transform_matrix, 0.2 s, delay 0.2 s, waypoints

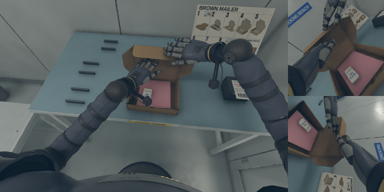R 587 -128 1038, 57 -8 -82, 24 97 7, 31, tips 55 104 74, 26 146 91, 4 155 100, -18 145 98, -40 122 85. L 515 43 951, 37 -16 -92, -84 36 -40, 30, tips 56 -104 74, 27 -144 96, 4 -155 98, -19 -147 95, -40 -123 85. Base. Head 7 58. Camera 118 6 1475, 52 6 -85, 12 -99 0
right matrix: -0.784 0.244 0.570 0.587 0.241 0.967 -0.082 -0.128 -0.572 0.074 -0.817 1.038; gripper: 0.031; thumb: 0.055 0.104 0.074; index: 0.026 0.146 0.091; middle: 0.004 0.155 0.100; ring: -0.018 0.145 0.098; little: -0.040 0.122 0.085
left matrix: -0.397 -0.840 0.370 0.515 -0.918 0.363 -0.160 0.043 0.000 -0.403 -0.915 0.951; gripper: 0.030; thumb: 0.056 -0.104 0.074; index: 0.027 -0.144 0.096; middle: 0.004 -0.155 0.098; ring: -0.019 -0.147 0.095; little: -0.040 -0.123 0.085
base: 0.000 0.000 0.000
head: 0.119 1.019

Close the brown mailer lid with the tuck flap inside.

right matrix: -0.904 0.235 0.358 0.586 0.217 0.972 -0.088 -0.140 -0.369 -0.002 -0.929 1.071; gripper: 0.029; thumb: 0.054 0.105 0.074; index: 0.033 0.142 0.097; middle: 0.005 0.153 0.102; ring: -0.018 0.144 0.098; little: -0.040 0.122 0.086
left matrix: -0.464 -0.819 0.338 0.457 -0.886 0.429 -0.175 0.102 -0.002 -0.380 -0.925 0.954; gripper: 0.029; thumb: 0.056 -0.105 0.074; index: 0.027 -0.143 0.097; middle: 0.005 -0.155 0.100; ring: -0.018 -0.145 0.097; little: -0.040 -0.124 0.084
base: 0.000 0.000 -0.001
head: 0.118 1.016
